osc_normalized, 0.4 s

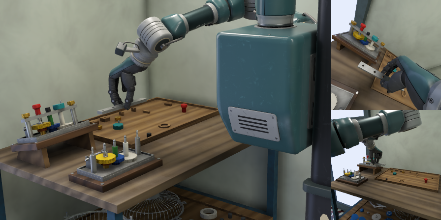R 551 -74 131, 2 3 -100, 100 -4 2, 13, tips 15 31 124, 24 58 126, 6 60 125, -10 43 56, -22 42 51. Camera -471 956 518, 62 -74 -27, -77 -64 -3

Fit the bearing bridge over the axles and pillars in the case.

[-0.233, 0.293, 0.027, -0.031, -0.003, -0.029, 1.00, 0.000, 0.000, 0.000, 0.000, 0.000, 0.000, 0.000, 0.000, 0.000, 0.000, 0.000, 0.000, 0.000, 0.000, 0.000]
